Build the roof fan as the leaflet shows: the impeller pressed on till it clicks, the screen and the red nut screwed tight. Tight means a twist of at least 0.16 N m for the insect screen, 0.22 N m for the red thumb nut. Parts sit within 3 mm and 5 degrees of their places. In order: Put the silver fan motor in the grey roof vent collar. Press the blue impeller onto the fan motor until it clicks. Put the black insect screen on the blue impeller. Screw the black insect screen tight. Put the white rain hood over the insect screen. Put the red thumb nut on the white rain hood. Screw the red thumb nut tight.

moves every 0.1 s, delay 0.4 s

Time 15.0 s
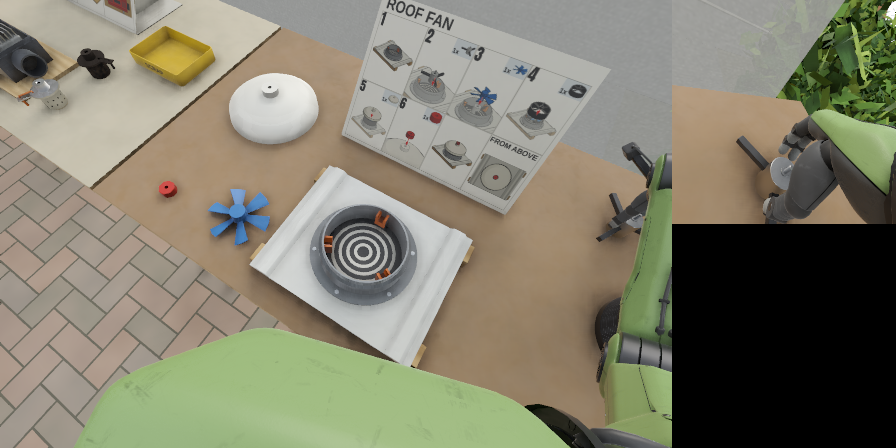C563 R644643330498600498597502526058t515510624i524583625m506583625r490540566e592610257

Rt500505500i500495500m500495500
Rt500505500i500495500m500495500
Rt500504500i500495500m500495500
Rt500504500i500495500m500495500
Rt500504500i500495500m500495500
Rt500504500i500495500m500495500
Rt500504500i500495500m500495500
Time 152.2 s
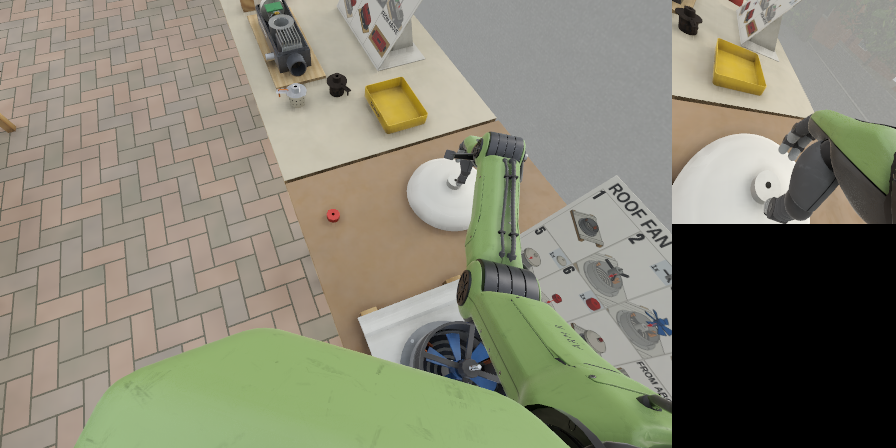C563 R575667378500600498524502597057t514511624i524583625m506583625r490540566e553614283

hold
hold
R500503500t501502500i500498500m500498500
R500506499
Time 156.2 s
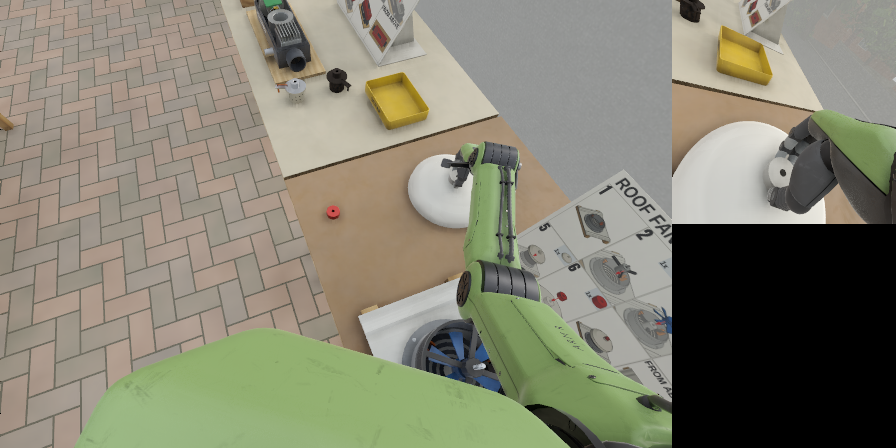C563 R575673377500600498524502597031t515523624i524569625m506569625r490541557e553615282

R500472500e500479500
R500476500e500479500
R500478500e500479500
R500479500e500479501
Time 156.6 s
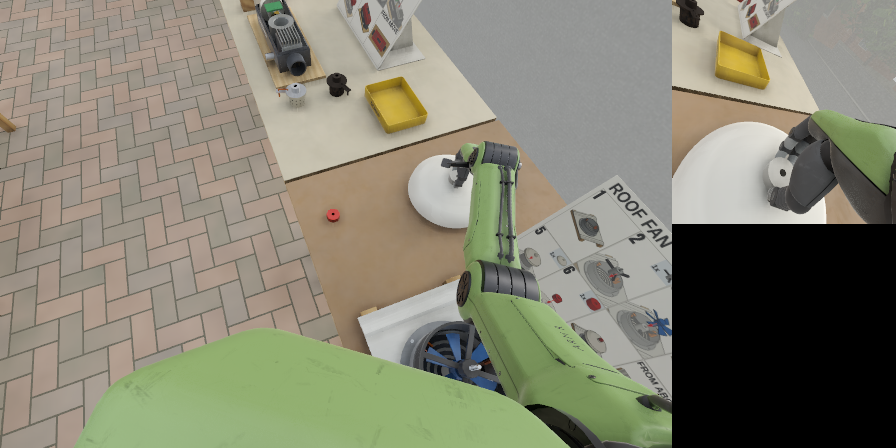C563 R575672377500600498524502597031t515523624i524569625m506569625r490542557e553614282

R500479500e500479501
R499479500e500479500
R499479500e500479500
R500481499e500478501
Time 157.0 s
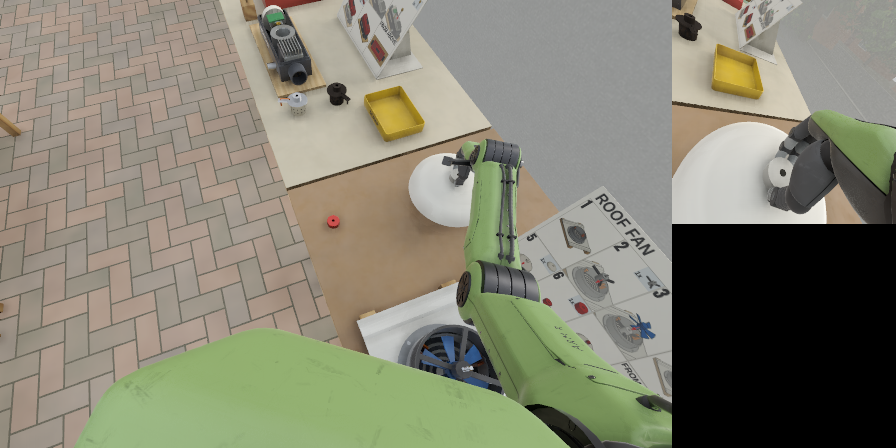C563 R575671377500600498524502597031t515523624i524569625m506569625r490543556e553614282

R500487499e500480501
R500494500
hold
hold
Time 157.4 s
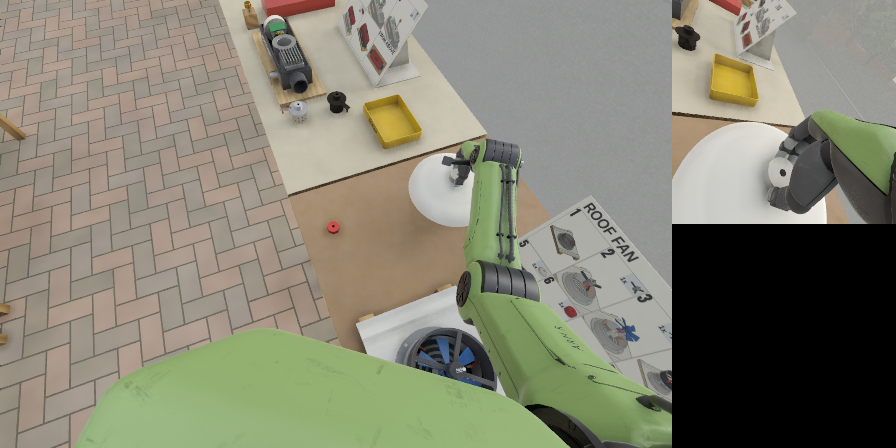C563 R575671377500600498524502597031t515523624i524569625m506569625r490543556e553613282

R500498500t503521495
hold
hold
R499497496
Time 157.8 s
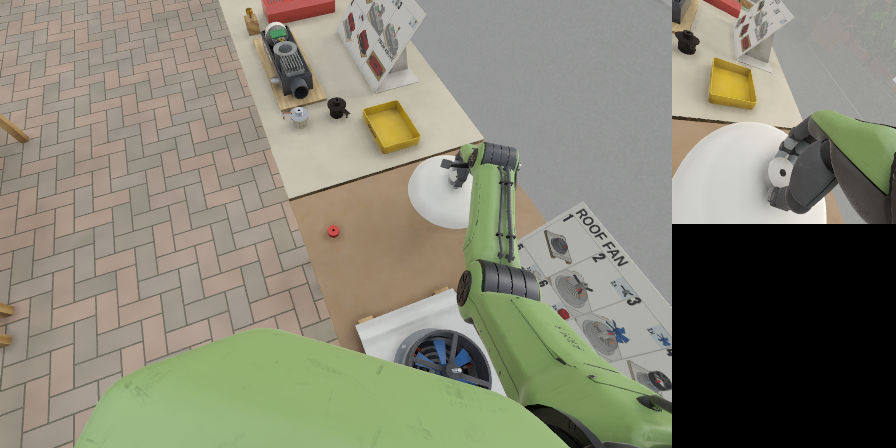C563 R575673377500600498524502597031t515523624i524569625m506569625r490543556e553614283

R498496491
R497494486
R496492483
R495492481
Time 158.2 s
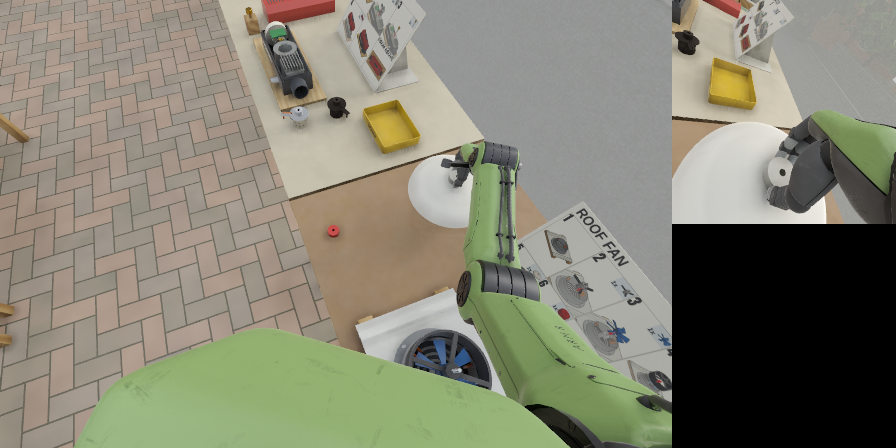C563 R575672377500600498524502597031t516523624i524569625m506569625r490543556e553615282

R494493480
R494493480
R495493480499500500500
R495493478
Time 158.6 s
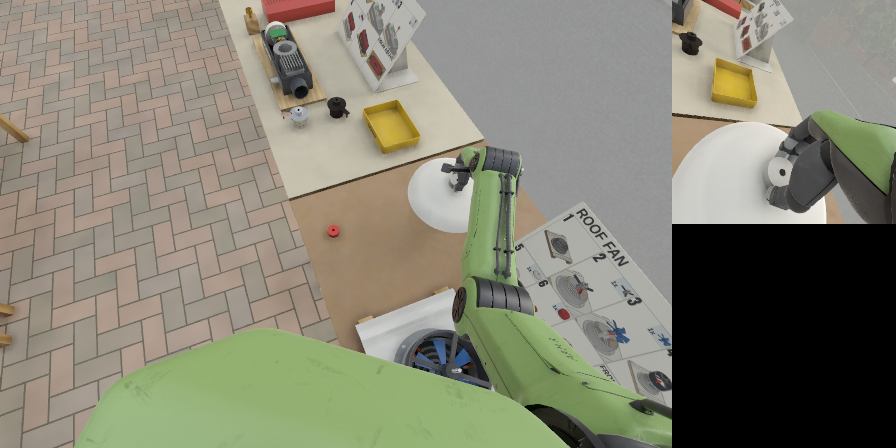C563 R573670371501600498524502597031t516523624i524569625m506569625r490543556e551621274

R494492476
R493491474
R493491474
R493491473
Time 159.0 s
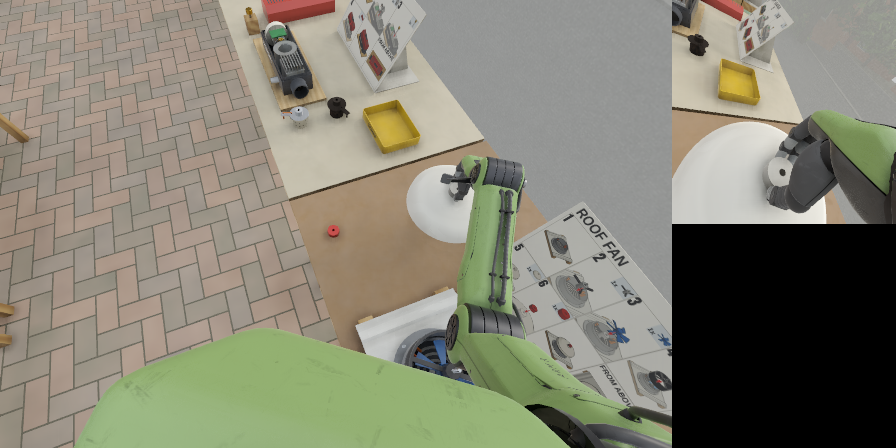C563 R571667362501600497524502597031t516523624i524569625m506569625r490543556e549625266

R493491473500501500500
R494491473
R494490473
R493489473
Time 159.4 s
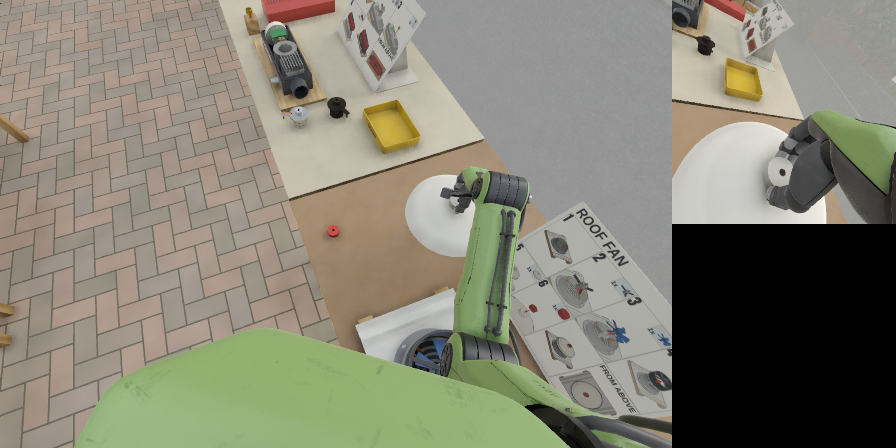C563 R569664351501600498524502597031t516523624i524569625m506569625r490543556e547630256

R493489473
R493490473
R492491473
R492492474
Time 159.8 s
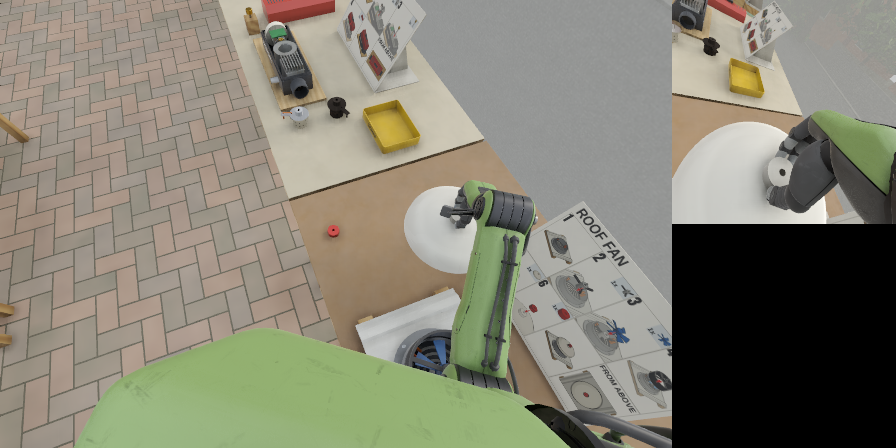C563 R566660339501600498525502597031t516523624i524569626m506569625r490543556e545632245

R492492476
R492492477
R493492477
R494492479
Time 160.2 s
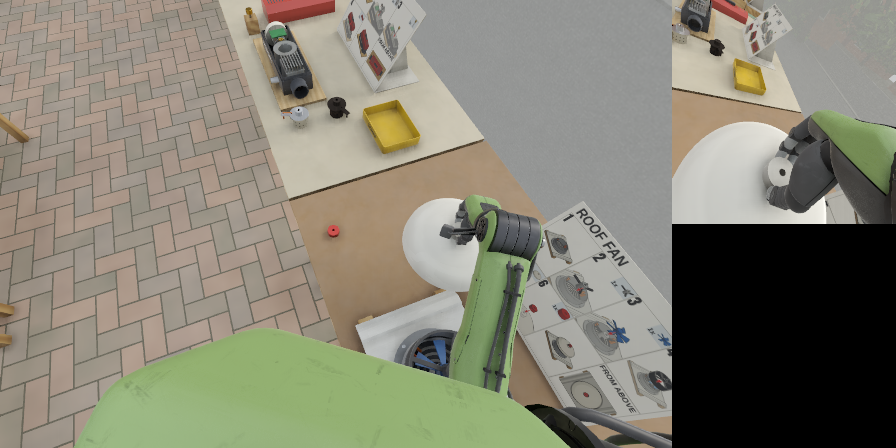C563 R563656327501600498525502597031t516523624i524569626m506569625r490543556e543634235

R495492481t501520495i498489497
R495493482500501501500
R495494483
R496494486
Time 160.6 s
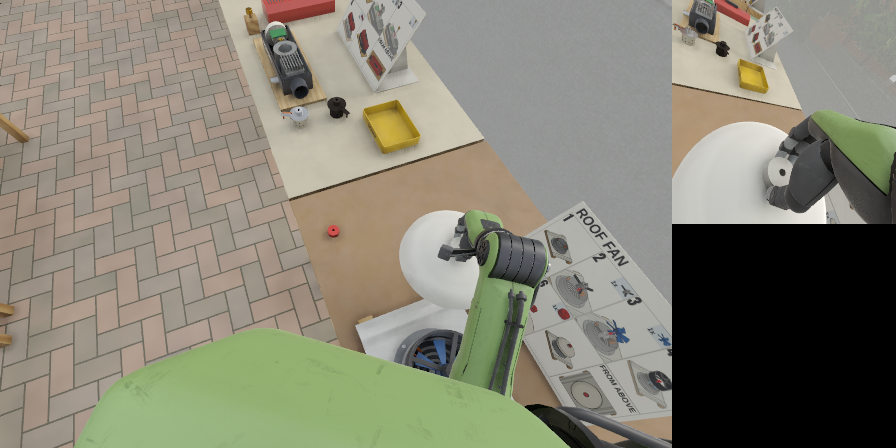C563 R561653318501600498525502597031t516523624i524569626m506569625r490543556e541634229

R497494488
R498496493
hold
hold
